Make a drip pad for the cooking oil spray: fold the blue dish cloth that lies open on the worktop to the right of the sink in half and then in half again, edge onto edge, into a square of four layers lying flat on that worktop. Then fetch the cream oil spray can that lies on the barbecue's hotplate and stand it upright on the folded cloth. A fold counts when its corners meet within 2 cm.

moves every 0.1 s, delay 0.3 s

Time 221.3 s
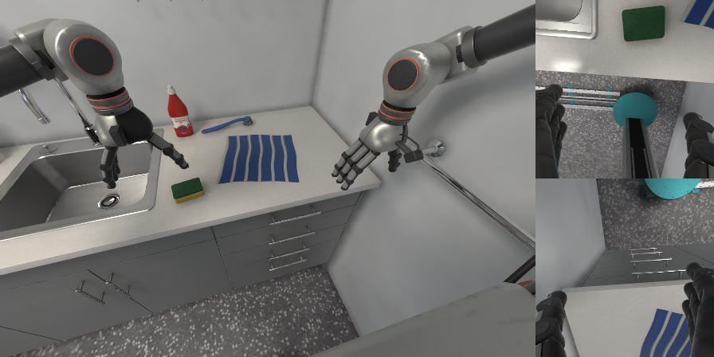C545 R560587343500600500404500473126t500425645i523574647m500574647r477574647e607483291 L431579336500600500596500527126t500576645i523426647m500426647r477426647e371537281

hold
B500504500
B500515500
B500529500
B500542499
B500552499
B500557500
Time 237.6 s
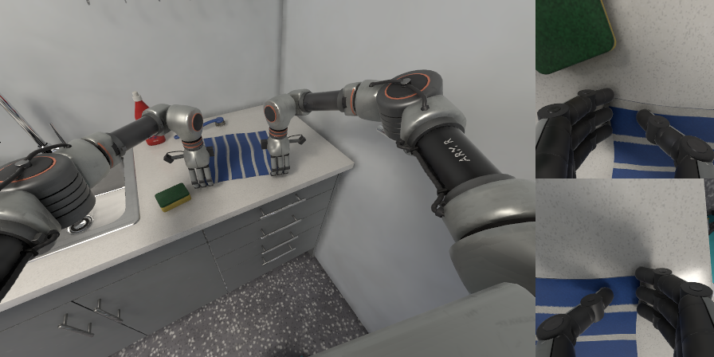C545 R507631396500600501523501403024t500478645i523520646m500520646r477520646e566545344 L442631380500600501477499597025t500522645i523480647m500479647r477480647e409562304

Rt500505500i500496500m500496500r500496500 L500504500t500495500i500505500m500506500r500505500
R500504500t500505500i500496500m500496500r500496500 Lt500495500i500505500m500506500r500505500
Rt500505500i500496500m500496500r500496500 Lt500495500i500505500m500506500r500505500
Ri500496500m500496500r500496500 L500503501t500495500i500505500m500506500r500505500
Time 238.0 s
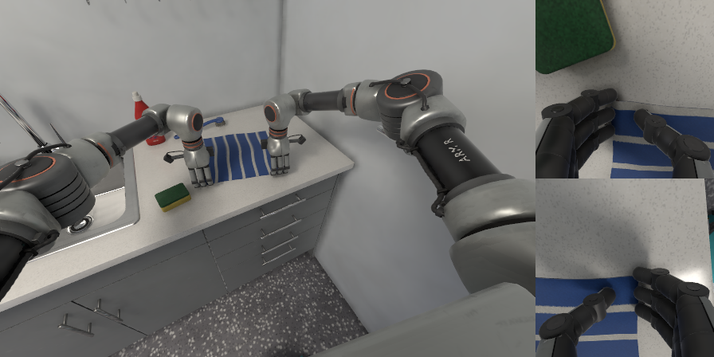C545 R507631396500600501523501403019t500481645i523518646m500518646r477518646e566545344 L442631380499600501477499597020t500519645i523483647m500482647r477483647e409562304

Rt500505500i500496500m500496500r500496500 Lt500496500i500506500m500506500r500506500
Rt500499500i500496500m500496500r500496500 Lt500496501i500506500m500506500r500506500
Rt500499500i500496500m500495500r500495500 Lt500496501i500506500m500506500r500506500
Ri500495500m500495500r500495500 Lt500496501i500506500m500506500r500506500
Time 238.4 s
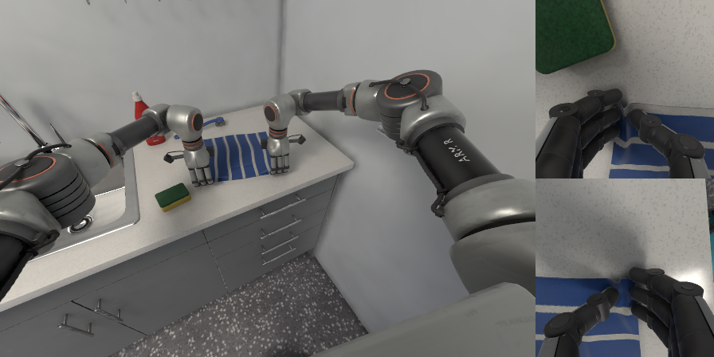C545 R507631396500600501523501403010t500485645i523513646m500513646r477513646e566545344 L442631380500600501477499597007t500513645i523489647m500489647r477489647e409562304

Ri500495500m500495500r500495500 Lt500495500i500506500m500507500r500506500
Ri500495500m500495500r500495500 Lt500498499i500501499m500503498r500502499
Ri500495500m500495500r500495500 L499504500t500491496i500504498m500507497r500504498
Ri500495500m500495500r500495500 L499503500t500486494i500506497m500510496r500506497
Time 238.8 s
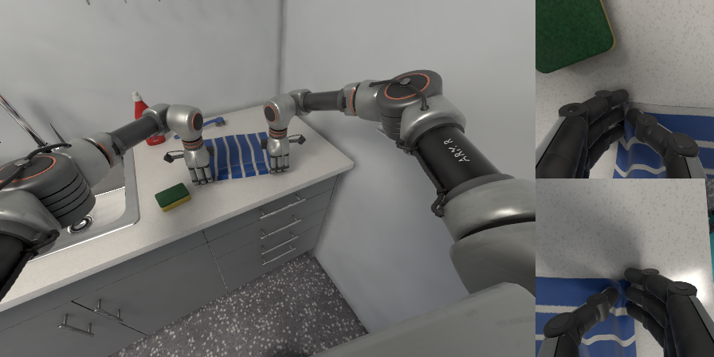C545 R507631396500600501523501403006t500485645i523509646m500508646r477508647e566545344 L442631380500600501477499597000t500511646i523495647m500493648r477495647e409562304

Rt500502499i500499499m500499499r500499499 L500503500t500484493i500507497m500512495r500507497
Rt500508497i500497498m500497498r500497498
R501503500t500512495i500496497m500495497r500495497 Li500502499
Rt500512496i500495498
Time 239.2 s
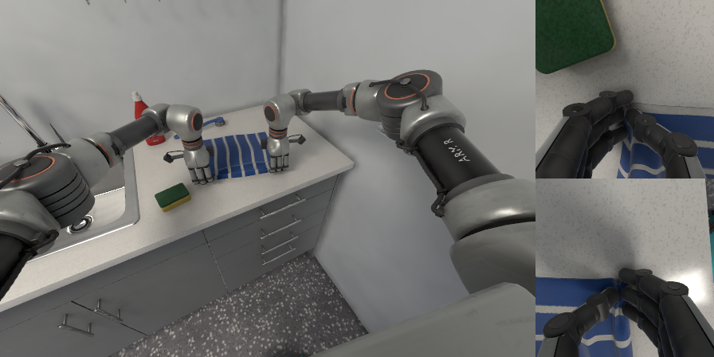C545 R507631396500600501523501403000t500484645i523502647m500503647r477502647e566545344 L442631380500600501477499597000t500509645i523501645m500493648r477500645e409562304

R500503500
Rm500493497
hold
hold
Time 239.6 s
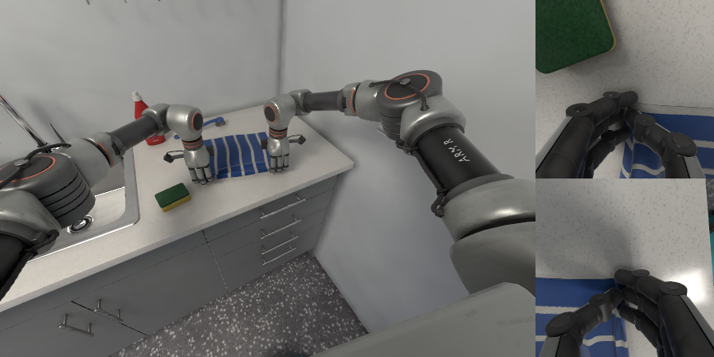C545 R507631395500600501523501403000t500489643i523498644m500504646r477499644e566545344 L442631380500600501477499597000t500508645i523504643m500492648r477502645e409562304

R499497497 L499497498
R497490494499500500500t500509496 L498490496
R495484493r500498500 L497484494r500502499
R494481492t500507497m500492497 L497482492499500499500m500513495
R495483493 L497484493
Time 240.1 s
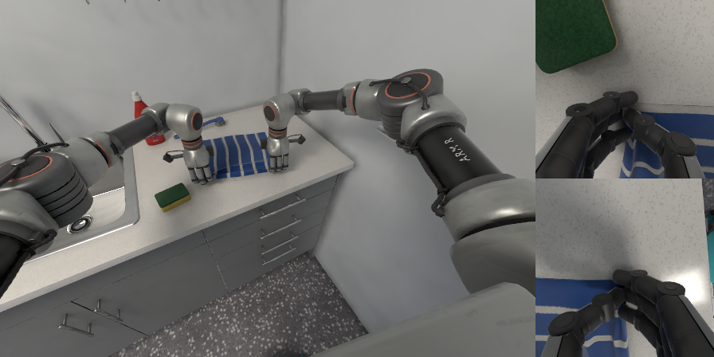C545 R506630394500600500523500403000t500492643i523497644m500503646r477498644e566545343 L442629379499600501477499597000t500507645i523504643m500491648r477503644e408562304

R497490496499500500500i500499500 L499490496
R499496500m500490496 L500496500
Ri500501500m500492496r500501500
hold
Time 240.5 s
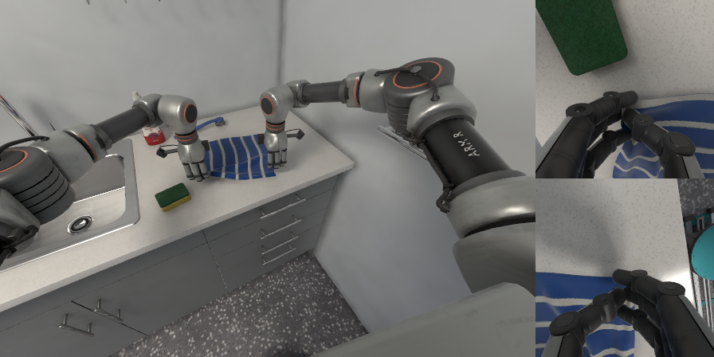C545 R504622391500600500523500403000t500493642i523497644m500505647r477496644e567540343 L441622377500600500477500597000t500507645i523504643m500491648r477504644e404558303

Rt500503499i500503501m500494497r500503501 L500501499
R500500499t500497501i500506502m500498499r500506502
Ri500505502
hold
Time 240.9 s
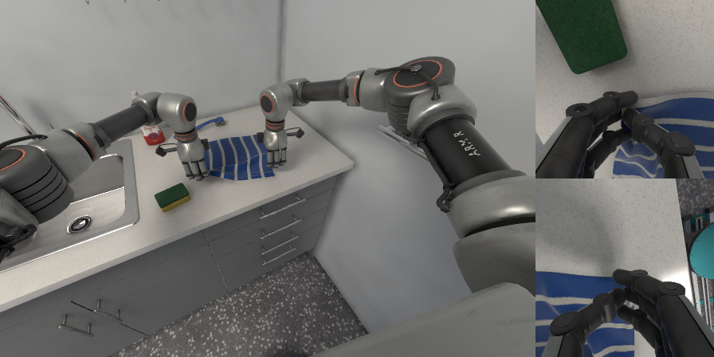C545 R504622391500600499523499403000t500493642i523497644m500505647r477497644e567540343 L441622376500600500477500597000t500507645i523504643m500491648r477504644e403557302

R500500500t500499501i500502501m500498499
R498501498500501500500t500496501i500506501m500503499r500506501
R496502496t500491501i500514501m500508499r500514501
R495503495500501500500t500489501i500514500m500514500r500514500
R495503496500502500500i500513501m500513501r500513501
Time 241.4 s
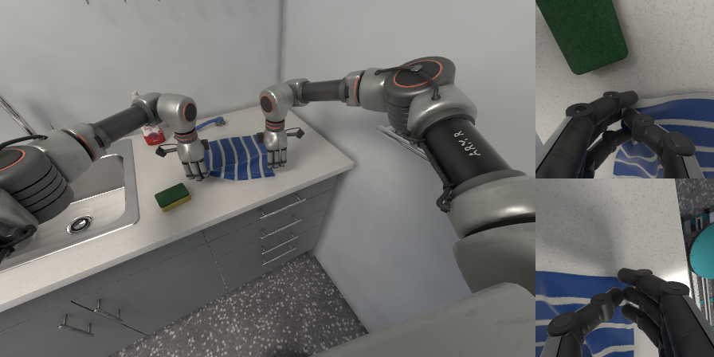C545 R504622391500600499523499403000t500490643i523502646m500505647r477502646e567540343 L441622376500600500477500597000t500507645i523504643m500491648r477504644e403558302

R495503496500502500500i500508500r500508500
R496502496m500504500
Rr500502500
hold
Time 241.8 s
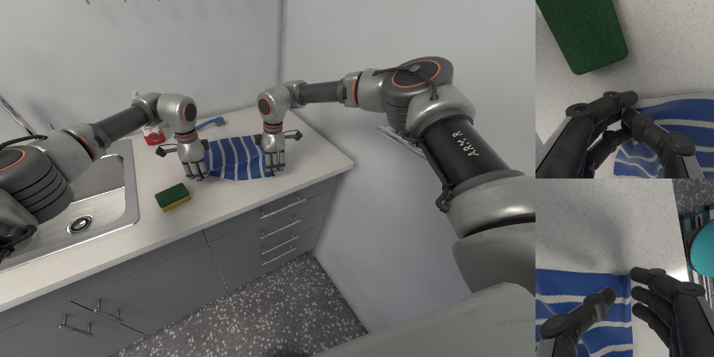C545 R502623389500600500521500402019t500480645i523516646m500517647r477516646e566540343 L441622376500600500477500597000t500507645i523504643m500491648r477504644e403558303

hold
R497505505501501500500
R495511510501502500500
R496513508500502500500
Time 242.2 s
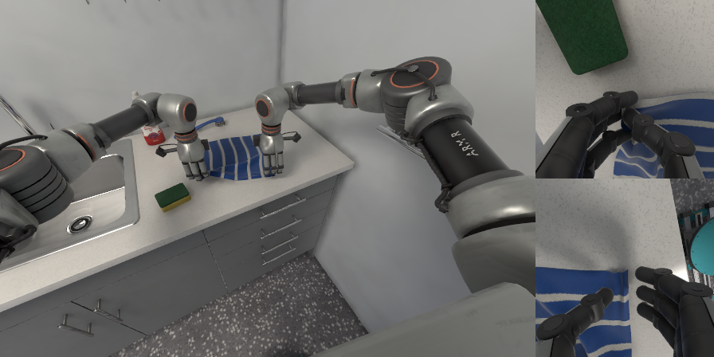C545 R501623388500600500520500402025t500478645i523520646m500520647r477520647e566540343 L441622376500600500477500597000t500507645i523504643m500491648r477504644e403558303

R497512504
R499507501
hold
hold
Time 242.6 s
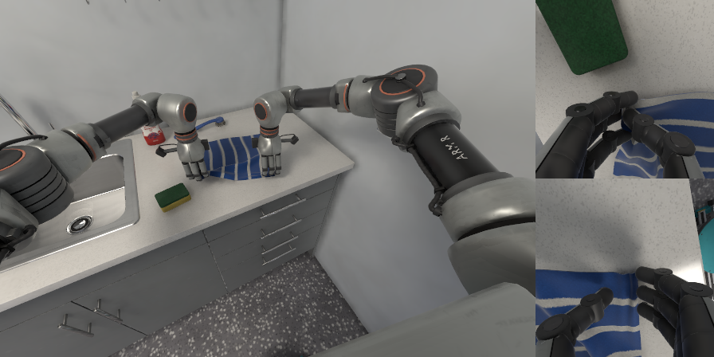C545 R500628391500600500518500402025t500478645i523521646m500521647r477520647e563543343 L441622376500600500477500597000t500507645i523504643m500491648r477504644e403558302

hold
hold
R500502500
R500503500
R500503500
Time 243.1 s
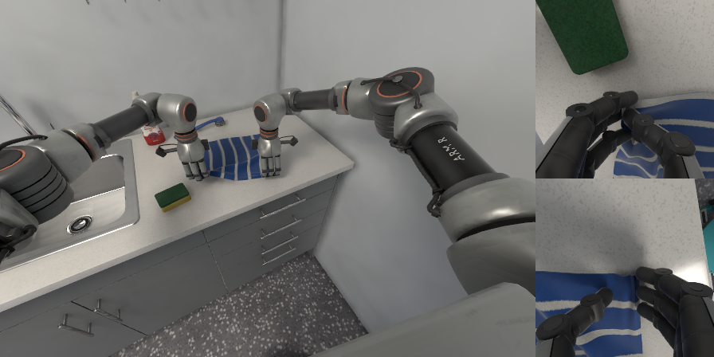C545 R499629392500600500518500402025t500478645i523521646m500521647r477520647e562544343 L441622376500600500477500597000t500507645i523504643m500491648r477504644e403558303

R500503500
R500503500
R500503500
R500503500
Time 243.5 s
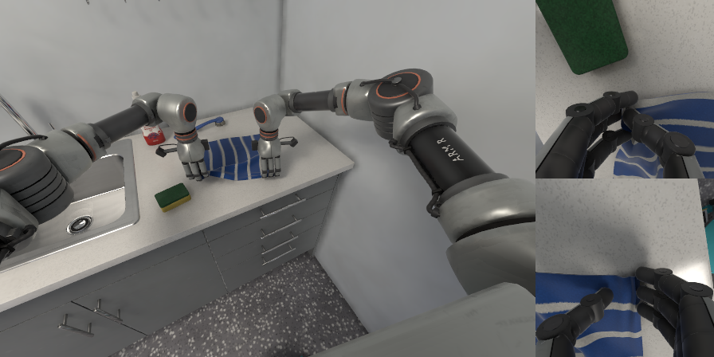C545 R499630392500600500518500402025t500478645i523521646m500521647r477520647e562545343 L441622376500600500477500597000t500507645i523504643m500491648r477504644e403558303

hold
hold
R500503500
hold
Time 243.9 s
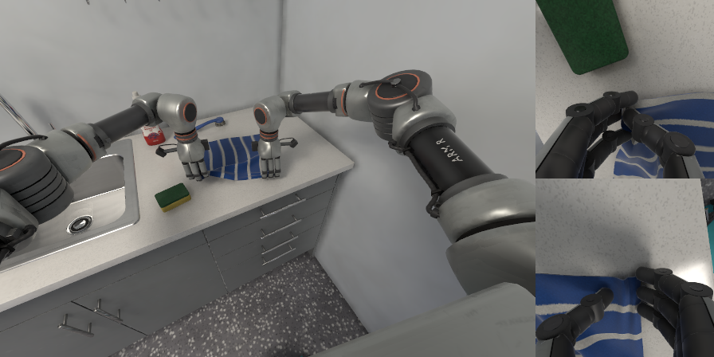C545 R499631392500600501518501402024t500478645i523521646m500520647r477520647e562545344 L441622376500600500477500597000t500507645i523504643m500491648r477504644e403558303

Rt500499501
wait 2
Rt500504500i500496500m500495500r500495500
hold
Rt500505500i500496500m500495500r500495500
Rt500504500i500496500m500495500r500495500
Rt500504500i500496500m500495500r500495500
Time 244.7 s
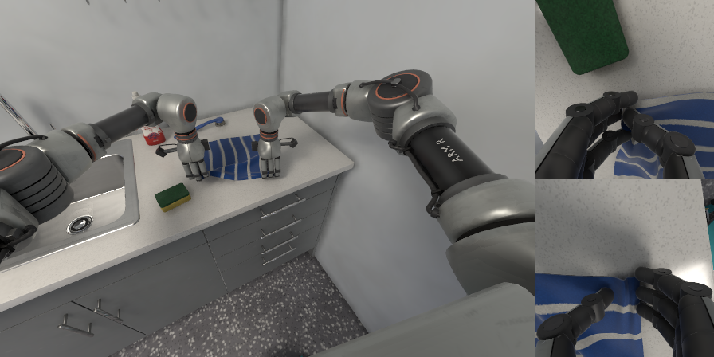C545 R499631392500600501518501402021t500480645i523519646m500518647r477518647e562545344 L441622376500600500477500597000t500507645i523504643m500491648r477504644e403558303

Rt500504500i500496500m500495500r500495500
Rt500504500i500496500m500495500r500495500
Ri500496500m500495500r500495500
R500504500t500504501i500496500m500495500r500495500
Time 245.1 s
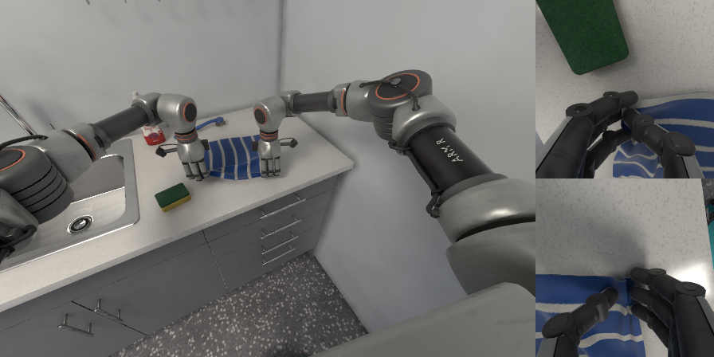C545 R499631392500600501518501402012t500484644i523515646m500513647r477513647e562545344 L441622376500600500477500597000t500507645i523504643m500491648r477504644e403558303

Ri500496501m500494500r500495500
Rt500502500i500496500r500495500
R501504500t500499500i500495500m500493499r500494500
Ri500494500m500493499r500495500
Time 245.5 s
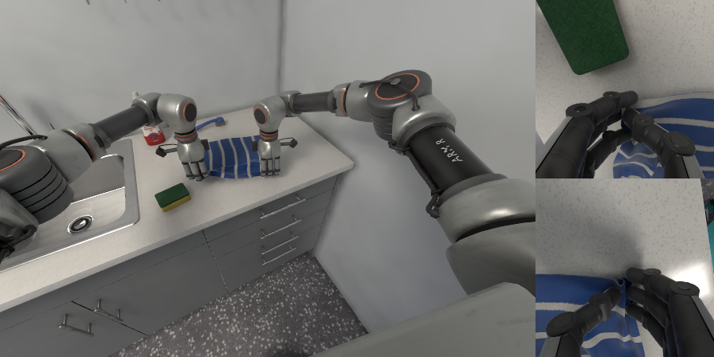C545 R499631392500600501518501402005t500487645i523510646m500510647r477508647e562545344 L441622376500600500477500597000t500507645i523504643m500491648r477504644e403558303

Ri500495500
R501503501t500502499i500499499m500498499
Rt500508497i500498498m500495497r500496498
R500504501t500513494i500495497m500492496r500494496
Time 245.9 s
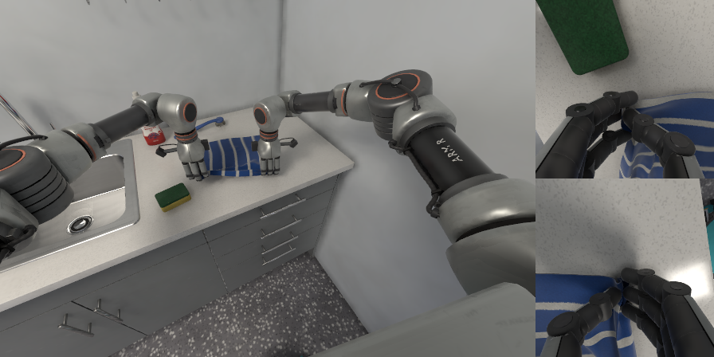C545 R499630392500600500518501402001t500487645i523504647m500505648r477502647e562545344 L441622376500600500477500597000t500507645i523504643m500491648r477504644e403558303

Rt500516493i500494497m500490496r500493496
hold
Rt500514494
hold
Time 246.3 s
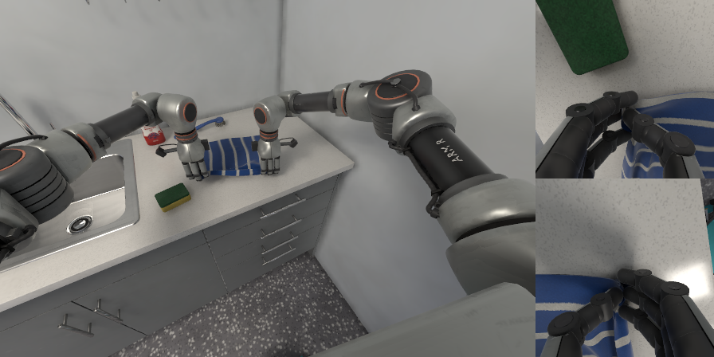C545 R499631392500600500518500402000t500489644i523501645m500506647r477498645e562545344 L441622376500600500477500597000t500507645i523504643m500491648r477504644e403558303

hold
hold
R501497500
R501490500
R504484500500499500500
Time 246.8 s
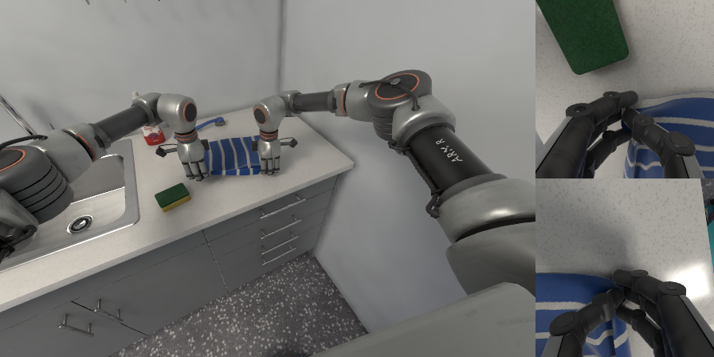C545 R499631392500600500518500402000t500490644i523497643m500506647r477495644e562545344 L441622376500600500477500597000t500507645i523504643m500491648r477504644e403558303

R507483499500497500500i500499500m500487494
R509485498500497499500r500498500
R509489498499497499500
R505494500
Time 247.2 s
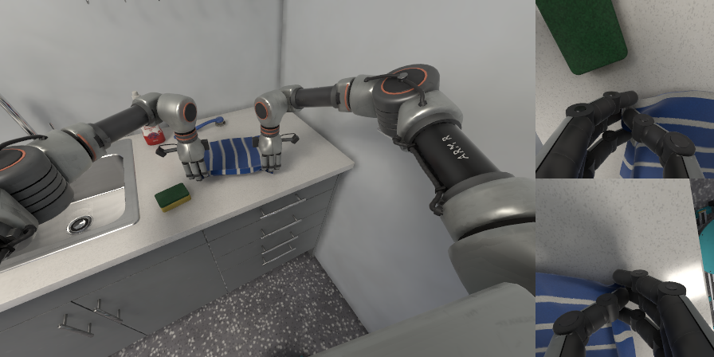C545 R500627391500600500519500402000t500496642i523497643m500506648r477494643e563543343 L441622376500600500477500597000t500507645i523504643m500491648r477504644e403558302

R502498500500499500500
R500500500
Rm500489495r500504500
hold
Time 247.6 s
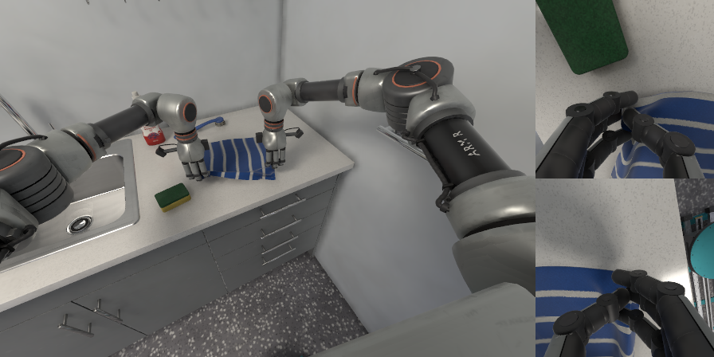C545 R503622391500600500523500403000t500497641i523496643m500507648r477493643e566540343 L441622376500600500477500597000t500507645i523504643m500491648r477504644e403558303

R500500499i500501500r500504500
R498501496500501500500t500500499i500507502m500495497r500508502
R496502492500503500500t500487502i500516503m500509499r500519503
R495502489500504500500t500480504i500520503m500514499r500522503
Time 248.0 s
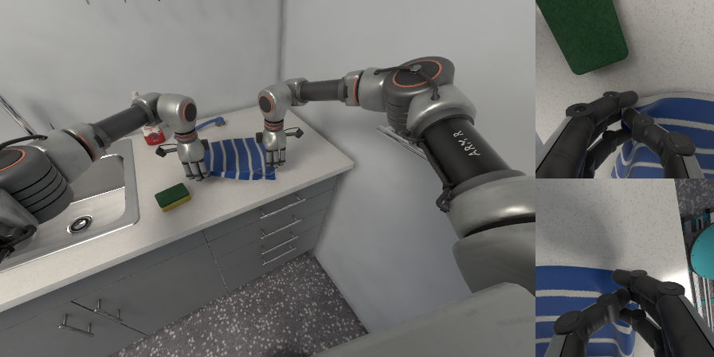C545 R503622391500600500523500403000t500497641i523496643m500508648r477495643e567540343 L441622376500600500477500597000t500507645i523504643m500491648r477504644e403558303

R495502489500504500500t500480503r500515501
R495502489500504500500i500514501m500510500r500512501
R496502491500504500500t500493501m500504499
R498501495
